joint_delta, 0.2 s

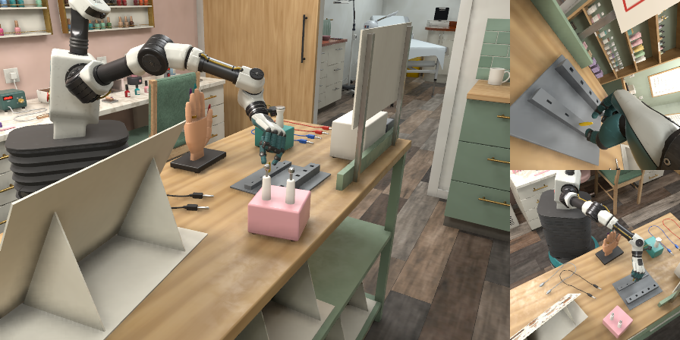R joints -43 137 48 -81 55 -125, 527 -678 58, -30 -32 -90, 45 -88 16, 12, tips 15 28 125, 15 66 125, 6 43 74, -10 40 66, -21 39 59. Torso joints 203. Base. Camera 32 -1746 503, 36 85 -38, 92 -39 1

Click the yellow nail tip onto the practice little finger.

R498500502498498504500t501499500i500500500m500500500r500500500l500500500 B500500500
